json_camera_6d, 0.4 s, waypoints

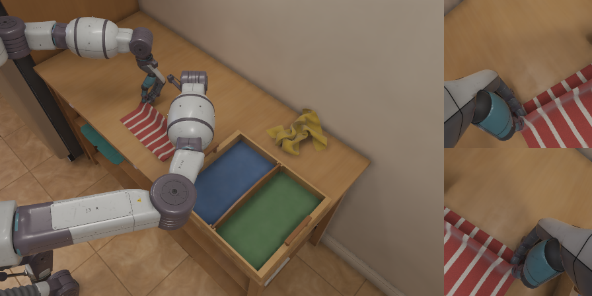R -142 -52 1362, -44 82 36, 55 -7 83, 0, tips 22 52 151, 31 69 154, 6 67 153. L -313 -199 1470, -45 82 36, -55 6 -83, 0, tips 22 -53 151, 30 -70 154, 6 -67 153. Base. Camera 1114, -1 -59 -81
{"right": {"position": [-0.142, -0.052, 1.362], "rotation": [-0.710, -0.568, 0.418, 0.546, -0.069, 0.835], "gripper": 0.000, "thumb": [0.022, 0.052, 0.151], "index": [0.031, 0.069, 0.154], "middle": [0.006, 0.067, 0.153]}, "left": {"position": [-0.313, -0.199, 1.470], "rotation": [0.705, 0.568, -0.425, -0.551, 0.062, -0.832], "gripper": 0.000, "thumb": [0.022, -0.053, 0.151], "index": [0.030, -0.070, 0.154], "middle": [0.006, -0.067, 0.153]}, "base": [0.000, 0.000, 0.000]}

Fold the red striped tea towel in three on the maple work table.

{"right": {"position": [-0.140, -0.050, 1.367], "rotation": [-0.709, -0.567, 0.418, 0.547, -0.069, 0.834], "gripper": 0.008, "thumb": [0.022, 0.039, 0.152], "index": [0.030, 0.077, 0.154], "middle": [0.006, 0.077, 0.154]}, "left": {"position": [-0.311, -0.199, 1.474], "rotation": [0.705, 0.568, -0.424, -0.551, 0.063, -0.832], "gripper": 0.011, "thumb": [0.022, -0.039, 0.153], "index": [0.030, -0.077, 0.154], "middle": [0.006, -0.078, 0.154]}, "base": [0.000, 0.000, 0.000]}
